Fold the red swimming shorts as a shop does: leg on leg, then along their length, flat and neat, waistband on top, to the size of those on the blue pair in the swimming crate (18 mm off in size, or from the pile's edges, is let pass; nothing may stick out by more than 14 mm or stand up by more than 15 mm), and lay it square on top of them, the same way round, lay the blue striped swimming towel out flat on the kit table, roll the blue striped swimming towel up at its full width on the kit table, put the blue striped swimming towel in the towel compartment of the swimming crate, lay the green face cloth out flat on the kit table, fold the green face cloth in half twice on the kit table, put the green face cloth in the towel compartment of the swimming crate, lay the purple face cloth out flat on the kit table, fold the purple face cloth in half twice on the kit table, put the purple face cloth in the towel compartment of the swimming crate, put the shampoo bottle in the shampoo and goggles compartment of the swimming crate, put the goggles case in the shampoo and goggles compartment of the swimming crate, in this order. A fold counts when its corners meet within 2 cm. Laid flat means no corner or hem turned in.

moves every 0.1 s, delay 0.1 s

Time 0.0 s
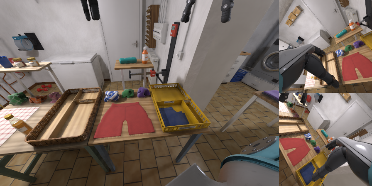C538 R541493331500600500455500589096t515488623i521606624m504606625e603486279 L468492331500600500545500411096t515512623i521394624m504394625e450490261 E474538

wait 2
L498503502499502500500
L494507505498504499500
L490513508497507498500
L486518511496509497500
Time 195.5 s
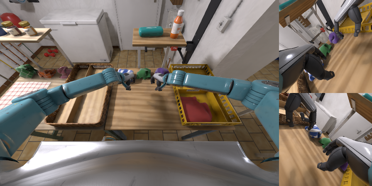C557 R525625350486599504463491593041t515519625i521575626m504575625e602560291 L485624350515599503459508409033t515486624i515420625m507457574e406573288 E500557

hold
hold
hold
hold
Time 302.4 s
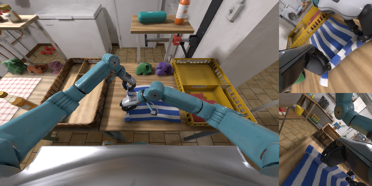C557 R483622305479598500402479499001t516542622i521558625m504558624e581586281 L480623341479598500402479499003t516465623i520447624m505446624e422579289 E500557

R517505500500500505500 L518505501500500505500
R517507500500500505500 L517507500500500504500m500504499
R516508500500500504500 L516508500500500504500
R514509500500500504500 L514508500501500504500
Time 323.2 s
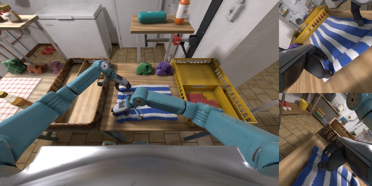C557 R471634301496600500400496499036t515521624i521572625m504572625e566587284 L468633347493600501400493499041t515481624i521425626m504425625e415578287 E500557

R498507500501500491500t500505500i500496500m500498500 L498508500500500492500t500492499i500505499m500502500
R500505500t500504500m500496500 L500504501t500496500i500504500m500505500
R504503500500500499500t500504500i500496500m500496500 L503501500500500501500m500502500
R507503501499500501500t500503500i500496500m500496500 L504501500500500504500t501491498i500507499m500503499
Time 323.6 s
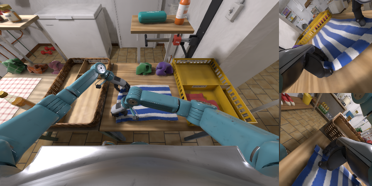C557 R470635301506600501400506498029t515526624i521569625m504569625e561586286 L468636347504600500400504499032t515476624i521429625m504428625e415580286 E500557

R506503500499500503500t500503500m500496500 L505501500500500505500t501484496i500511497m501505498
R505502500500500507500t500500501i500499500m500500501 L505500500500500508500t501484496i499511497
R506501500500500510500t500503499i500499500m500500501 L504499500500500511500m500504499
R506500500500500513500t500501500m500499500 L505498500500500513500i500505499m500503500
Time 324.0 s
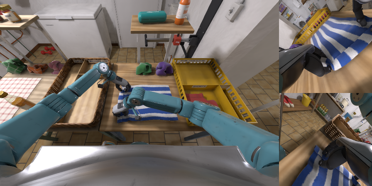C557 R472635301501600500400501498023t515528624i521566625m504566625e565587285 L469636347496600500400496499014t516465622i521438624m504433623e416579287 E500557

R505499500500500515500t500503499m500499500e523504490 L505498500500500514500t500496499i500504499m500503500
R505499499500500516500t500507498i500496499m500497499 L505498500500500516500t500496499i500504499
R505499500500500516500t501513496i500492498m500496498 L505499500500500516500t500495499i500505499m500503500
R504499500499500515500t501513497i500492498m500496499 L504499500500500515500e514489512
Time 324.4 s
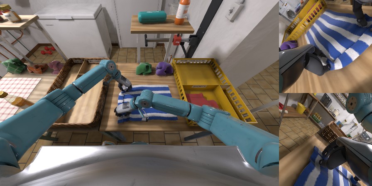C557 R473635301480598500402480498018t515532623i521565625m504565625e574589281 L471635347476597500403476499007t516461621i521441623m504437623e420576291 E500557

R504498501500500514500m500497499 L504498500500500513500t500495499i500505499
R504499500500500514500i500496499m500497500 L504499500500500513500t500494499i500506499m500502500
R504499500500500514500t500505499 L504499500500500514500m500502500
R504500500499500514500t500503499 L504499500500500514500t500498499i500502499m500501500
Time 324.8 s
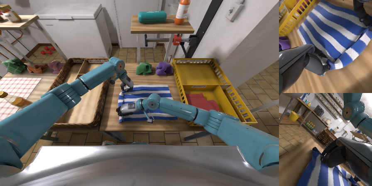C557 R474634301460592500408460498004t516542621i521559624m504561624e580590276 L472634347456590500410456499005t516460622i521443624m504438624e427573295 E500557

R504499500500500513500t500502500i499497500 L504500500500500513500t500505501i500497500m500498501
R504499500500501506500t500499500i500499500m500499500 L505499500500500505500t499510502i500493501m500496501
R505499500500500498500t499492502i500503501m500502501 L506498500500500497500t499511502i500492501
R505499500500500494500t499488502i500506501m500505501 L506498501500500493500i500494501m500495501
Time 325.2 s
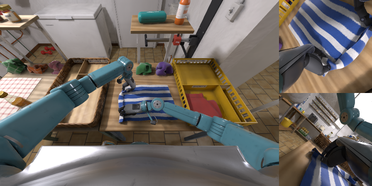C557 R475633301446584499416446499004t516541622i521559624m504560624e583593271 L473634347443582500418443499011t516465623i521440624m504438624e434570298 E500557

R506499500500500493500i500505501m500504501e507490512 L506499500500500492500m500497501
R506498500500500494500t500493501i500504500m500503500e506490511 L507499500500500493500m500499500
R506498500500500494500i500502500 L507499500500500493500
R506499500500500493500m500501500 L508499500500500492500
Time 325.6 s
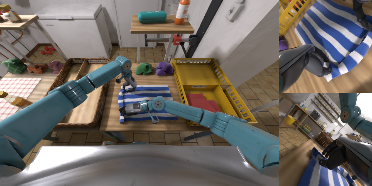C557 R478633301453589499411453499020t515530624i521565625m504565625e585589275 L476633347451587500413451499023t515472624i521434625m504433625e432571297 E500557

R507501500500500492500 L508500499500500491500
R508501500500499491500 L508501500500500491500
R508501500500500492500 L508501500500500492500
R504500500500500495500
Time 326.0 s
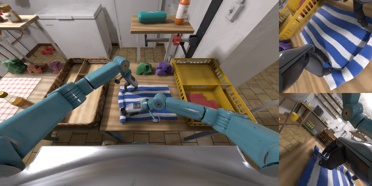C557 R481633301464593499407464499022t515528624i521566625m504566625e587587277 L480633347462593500407462499023t515472624i521434625m504434625e431573296 E500557

L502500500
hold
R500500500
R500499500t500499500i500501500m500501500 L500499500500500499500t500501500i500499500m500499500
R500493500500500497500 L499492500500500495500
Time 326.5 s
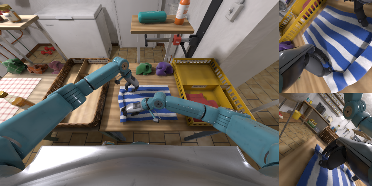C557 R483633301468595499405468499022t515528624i521566625m504566625e587586278 L481634347466594500406466499023t515472624i521434625m504434625e430573295 E500557

R499487500500500494500t500498500i500502500m500502500 L498486500500500491500i500499500m500499500
R497486499500500493500 L496486501500500489500
R496489498500500493500t500498500i500502500m500502500 L496489501500500488500t500502500i500498500m500498500
R495493498500500492500t500498500 L494493501500500488500
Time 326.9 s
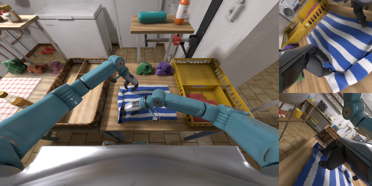C557 R482629301474597500403474499026t515527624i521567625m504567625e586585281 L481629347476597500403476499025t515473624i521433625m504433625e426574294 E500557

R494496498500500490500t500497500i500502500m500502500 L491497501500500489500t501503500i500498500m500498500
R491498497500500489500 L487499502500500489500
R487498496500500489500t500498500i500502500m500502500 L483499503500500490500t500502500i500498500m500498500
R485499495500500489500 L480500504500500490500
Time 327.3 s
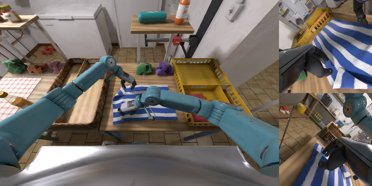C557 R480627300488599500401488499030t515524624i521570625m504570625e579583285 L478627348493600501400493499030t515476624i521431625m504431625e419576291 E500557

R483499494500500489500t500498500i500502500m500502500 L477500504500500489500t500502500i500497500m500497500
R481499494500500489500m500502500 L474500504500500489500t500502500
R481499494501500490500 L474500505500500490500
R488500496501500493500 L483500503
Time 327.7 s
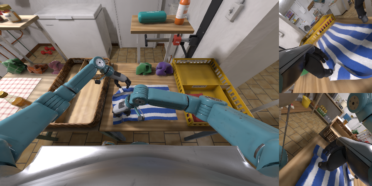C557 R473627297506600500400506499035t515522624i521572625m504572625e563582290 L468627350511599501401511499035t515478624i521428625m504428625e412578287 E500557

L494500501
R500500500 L500500500500500500500
hold
hold
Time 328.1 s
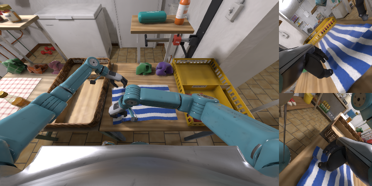C557 R471627296510599501401510499035t515522624i521572625m504572625e561581291 L465627350514599501401514499036t515478624i521427625m504427625e412578286 E500557

R492503499499500501500 L493503496500500502500
R484506498499500502500t501501500m500499500 L487506493499500505500t500496500i500502500m500501500
R481507497500500502500t501500500 L484507492499500506500t500499500m500502500
R484507498 L486507493500501505500t500496500m500501500
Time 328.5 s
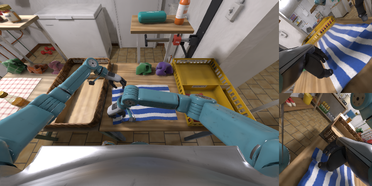C557 R468628296509600500400509499035t515522624i521572625m504572625e558582290 L462628349511599500401511499035t515478624i521428625m504428625e410578285 E500557

R489508499500500502500i500499500 L490508494500500505500t500500501m500502500
R493508499 L494508496500500505500t500496500i500502500m500501500
R496509499 L497508499500500504500t500501500i500501500
R498509500 L498508500500500503500
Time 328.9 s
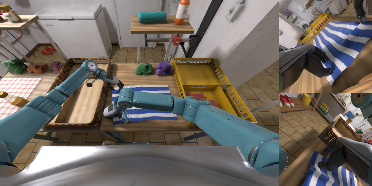C557 R463631295507600500400507499034t515522624i521571625m504572625e554583289 L457631346503600500400503499030t515475625i521430625m504430625e407578283 E500557

R500510500 L499509500
R500510500 L500509500500500501500
R500508500 L500507500500500502500
R500505500t500502500i500498500m500497500 L500505500t500498500i500502500m500502500
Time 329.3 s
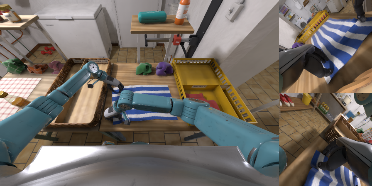C557 R462635295507600500400507499034t515522624i521571625m504572625e554585287 L457635346500600500400500499031t515476624i521430625m504430625e408579284 E500557

R502503500500500499500t500503500i500499500m500499500 L501503500500500501500t500496499m500501500
R503502500t500509498i500495499m500497499 L502502500t501490498i499506499m500503499
R504502500t501515497i500491498m500495499 L503502500t501485496i499509498m500504499
R504502500500500499500t501514497i500491498m500495499 L503502500t501487497i499509498m500504499
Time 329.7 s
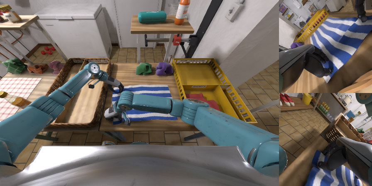C557 R462636295507600500400507499029t515525624i521569625m504569625e554585287 L457636346499600500400499499025t515472624i521433625m504432625e409579284 E500557

R503501500500500498500t501510498i500493499m500496499 L503501500500500501500t501491498m500504500
R503500501t500506498i500495499m500496499 L502501500t500495499i500504499m500503500
R503500501500500499500t500505499m500496500 L502501500t500496499i500504499m500503500
R503500500500500499500i500497499 L503501500t500495499i500504499m500503500
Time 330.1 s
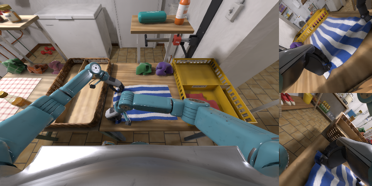C557 R464637295509600500400509499007t516539621i521559623m504563623e555585288 L458636346498600500400498499006t516460621i520441623m504437624e410579284 E500557

R503500500t500504500i500496500m500497500 L503501500500500501500
R503500500500500498500t500504499 L503501500t500495499i500504499m500502500
R503500500500500497500t500505499i499495499m500497500 L503501500t500494498i500505499m500502500
R502501500500500497500t500506498i499494498m500497499 L503501500500500501500
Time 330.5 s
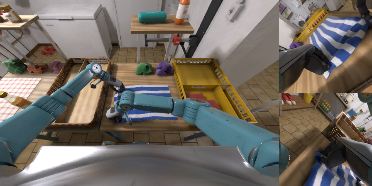C557 R465637295511599500401511499004t516540621i521559624m504560624e555584288 L459636346497600500400497499004t516459621i520441623m504440624e410579285 E500557

Rm500497499 Li500506499m500502500
Ri500494498m500497499 L502501500t500493498
hold
Lt500491497i500506498m500502499
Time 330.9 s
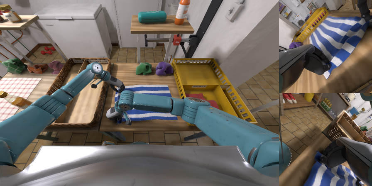C557 R466637295513599500401513499003t516541621i521558624m504558623e554584288 L460636346496600500400496499003t517460622i521443624m504442624e411579285 E500557

Rt501507498i500493498 Li500507498
hold
hold
Rm500497500 Lt500491497
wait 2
Rt500508498i499493498 Lm500502500
hold
Rt500508497i499492498m501497499
Rt501509497m501496499 Lt500490497
R497500500500500502500 L500500500
R491498500500500506500i500491497 L501498500500500501500i499507498
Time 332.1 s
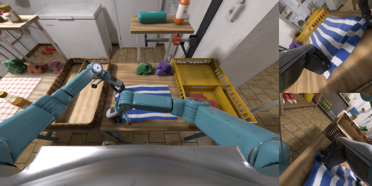C557 R466637295513599500401513499002t516540623i520557625m505557625e554584288 L460636346496600500400496499002t517460622i521443624m504443624e411579285 E500557

R487495500500500509500t501510496m500496498 L501495500500500502500i499508497m500502499
R488493500500500510500 L502493500500500502500t500490496m500503499
R492491500500500510500 L501491500500500503500
R496490500500500510500e512502499 L502490500
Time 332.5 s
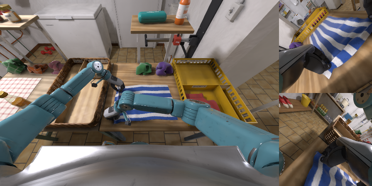C557 R460634295501600500400501499001t516540622i521557625m504556624e555585287 L461634346493600500400493499001t516459623i520443624m504444624e411578285 E500557

R501488500500500509500 L503489501500500503500
R505485499500500507500 L505487501500500503500
R509482499500500505500 L508485501500500504500
R513479499500500504500 L511484501500500504500e503491509
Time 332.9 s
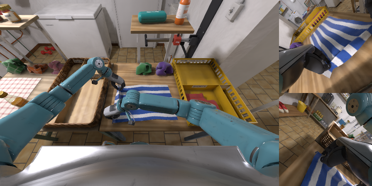C557 R461628295489599500401489499001t516541622i521557625m504556624e560586286 L462629346489599500401489499001t516460623i520443624m504444624e410577287 E500557

R516479499500500504500 L513485501500500504500
R518482499500500504500 L514487501500500504500
R519487499500500504500 L515490500500500504500
R520491500500500504500 L516493500500500503500
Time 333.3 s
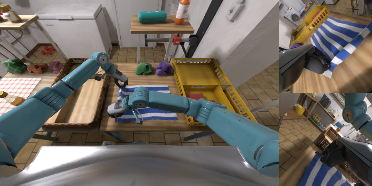C557 R468620295483599500401483499001t516541622i521557625m504556624e569585287 L467623347483598500402483499001t516460623i520443624m504444624e413573290 E500557

R521494500500500503500 L517496500500500504500
R522495500499500503500 L519497500500500504500
R523497500499500504500 L520498500500500504500
R523498500500500504500 L519499500500500504500
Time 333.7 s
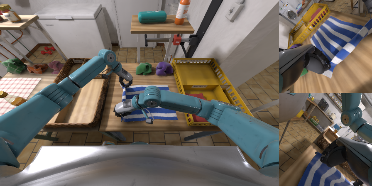C557 R476617295478597500403478499001t516541622i521557625m504556624e579584285 L474621347477597500403477499001t516460623i520443624m504444624e418572293 E500557

R523500500500500504500 L518500501500500504500
R522504500500499504500 L517502500500500504500
R521508500500500504500 L516506499500500504500
R521511501500500504500 L515508500500500504500
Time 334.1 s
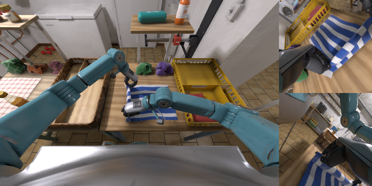C557 R486618295472596500404472499001t516541622i521557625m504556624e591582281 L482621347471596500404471499001t516460623i520443624m504444624e425571296 E500557

R520514501499500504500 L514510500500500503500
R518516501499500503500 L513511500501501503500
R515516500500500503500 L511513499501501503500
R513516500 L509512500500500502500
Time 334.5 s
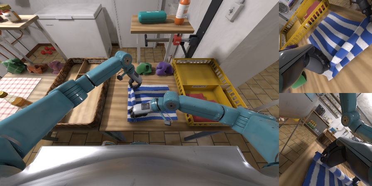C557 R494624295467594499406467499001t516541622i521557625m504556624e599581275 L487626347466594500406466499001t516460623i520443624m504444624e432571297 E500557

R511516500 L508512500
R509517500 L506513500
R506513500 L504511500
R503507500 L502506500
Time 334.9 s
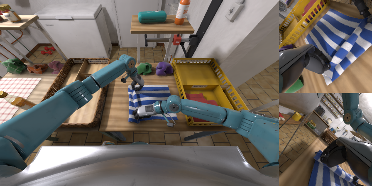C557 R498631295465594500406465499001t516541622i521557625m504556624e602580272 L490631347465594500406465499001t516460623i520443624m504444624e437572297 E500557

hold
hold
hold
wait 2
R503499501t500508497i500492497m500497499 L502499499500500495500t500491497i500507498m500501500
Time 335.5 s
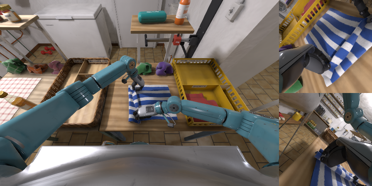C557 R498632295466594500406466499001t516541622i521557625m504556624e602581272 L491632347466594500406466499001t516460623i520443624m504445623e438572297 E500557

R506499502500500499500t500502500i500496499m500500499 L506499499500500491500t500497499i500503499m500498501
R508499501500500498500t499490502i500506500m500508501 L508499499500500493500t499509501i501493501m500490502
R508499501500500496500t499492502i500504500m500505501 L509499499500500496500t499508502i500496501m500495502
R507499500500500496500t499486501i500510500m500509501 L510499500t499513502i500490501m500492501
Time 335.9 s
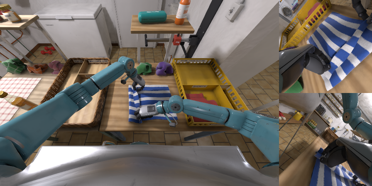C557 R501631296468595500405468499009t516536623i521560625m504560625e604580272 L494631346474597500403474499009t516463623i521440625m504439625e437574296 E500557

R507498500500500496500t500495500i500503500m500502500 L509499500500500498500t499505501i500497500m500498500
R506493500500500495500t500493500i500506500m500506500 L508493500500500496500t500508500i500493500m500493500
R504487501500500494500t500498500i500502500m500502500 L507487500500500494500t500501500i501500500m500499500
R502484500500500493500t500493500i500507500m500508500 L506484500500500494500t500506500i500495500m500495500
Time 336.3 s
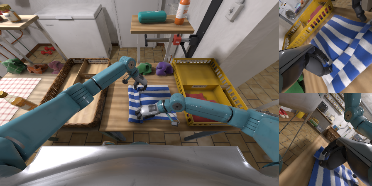C557 R504629296474597500403474499024t515527624i521567625m504566625e605578272 L497629346479598500402479499025t515473625i521433625m504433626e438574296 E500557

R502484500500500493500t500490500i500510500m500511500 L507484500500500494500t500509500i500491500m500491500
R503484500500500494500m500509500 L507484500500500495500t500510500i500490500m500490500
R503485500500500495500 L506485500500500496500
R502491500 L504491500500500497500
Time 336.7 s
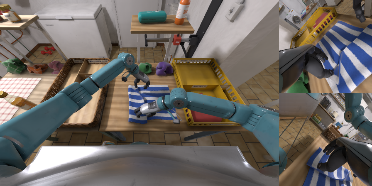C557 R505623296483599500401483499044t515518624i521577625m504577626e605575276 L501623346486599500401486499043t515482625i521424625m504424626e436573296 E500557

hold
hold
hold
R496505501500500498500t500497500i500502500m500503500 L496505503500500499500t500502500i500498500m500498500
R491510502500500496500 L493510506500500498500
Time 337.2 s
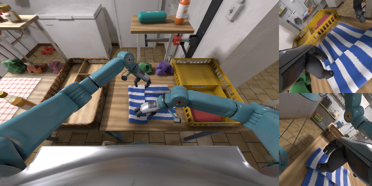C557 R506621296485599500401485499046t515517624i521577625m504577626e605574277 L501621346488599500401488499046t515484625i521423625m504423626e436573296 E500557

R489513503500500495500t500492500i500508500m500508500 L492513507500500497500t500507500i500493500m500493500
R489512502500500496500t500498500i500502500m500502499 L493513506500500497500t500502500i500498500m500499500
R491511502500500496500t500494500i500506500m500506500 L494512505500500497500t500506500i500494500m500494500
R493510501500500496500t500498500i500502500m500501500 L495510504500500497500t500502500i500498500m500498500
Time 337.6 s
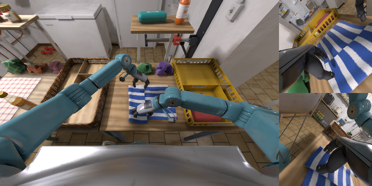C557 R502626297491600500400491499057t515511624i521583625m504583625e599577279 L499626349492600500400492499055t515488625i521418625m504418626e436574295 E500557

R495510501500500496500t500493500i500507500m500507500 L497510503500500497500t500507500i500493500m500492500
R496510501501500496500t500489500i500511500m500511500 L498510502500500498500t500511500i500489500m500489500
R498510500500500497500t500487500i500512500m500512500 L499510501500500498500t500513500i500488500m500488500
R500510500m500508500 L499510500
